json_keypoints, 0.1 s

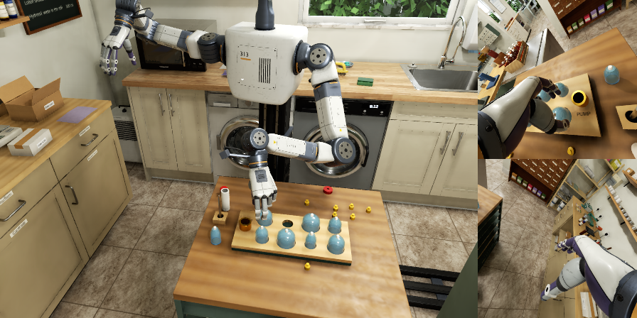R 378 -420 433, 0 0 -100, 100 0 0, 96, tips 15 -12 123, 21 106 124, 4 106 125, -13 107 122, -28 104 102. L 534 172 87, 0 0 -100, -80 -59 0, 58, tips 15 -10 124, 24 -83 125, 6 -83 126, -10 -40 64, -22 -39 58. Base. Camera 1286 469 818, -75 -36 -55, -42 91 -2
{"right": {"points": [378.5, -420.0, 552.8, 320.5, -420.0, 432.8, 436.5, -419.9, 432.8], "thumb": [15.0, -12.0, 123.1], "index": [21.1, 105.7, 124.2], "middle": [4.0, 106.2, 125.3], "ring": [-12.5, 106.7, 121.6], "little": [-28.1, 104.4, 102.2]}, "left": {"points": [534.1, 172.9, 206.8, 502.8, 149.2, 86.9, 565.5, 195.5, 86.7], "thumb": [15.3, -10.3, 124.4], "index": [24.2, -83.2, 125.3], "middle": [6.3, -83.2, 125.6], "ring": [-9.9, -40.2, 64.3], "little": [-21.5, -39.2, 58.1]}, "base": [0.0, 0.0, 0.000]}

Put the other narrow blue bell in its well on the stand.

{"right": {"points": [378.6, -419.7, 552.9, 320.5, -419.8, 432.9, 436.5, -419.7, 432.9], "thumb": [14.9, -11.9, 123.1]}, "left": {"points": [552.7, 156.4, 212.0, 518.0, 138.3, 92.1, 587.3, 173.5, 92.0], "thumb": [15.2, -10.6, 124.4], "index": [24.2, -84.0, 125.3], "middle": [6.3, -83.1, 125.6], "ring": [-9.9, -40.1, 65.2], "little": [-21.4, -39.4, 59.7]}, "base": [0.0, 0.1, 0.000]}
